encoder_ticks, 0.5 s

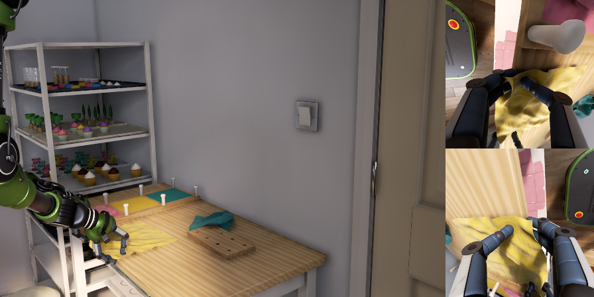R joints -45 -21 78 -85 -42 -63, 351 -101 787, 40 5 -92, -91 13 -39, 20, tips 0 -19 144, 12 18 146, -12 19 146. L joints -47 -21 78 -85 -42 -65, 350 91 789, 40 -5 -92, 92 9 39, 7, tips 0 9 142, 12 -14 146, -12 -15 146. Torso joints 802. Base. Camera -134 -1303 1383, 59 78 -21, 80 -60 -3
1536,1810,2935,1077,1573,1326,20,0,-19,144,12,18,146,-12,19,146,1516,1814,2938,1084,1573,1303,7,0,9,142,12,-14,146,-12,-15,146,802,0,0,2048

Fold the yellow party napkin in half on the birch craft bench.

1537,1814,2925,1066,1572,1336,5,0,-16,144,12,14,145,-12,14,145,1518,1820,2922,1065,1575,1324,16,0,18,146,12,-16,147,-12,-17,147,801,0,0,2048
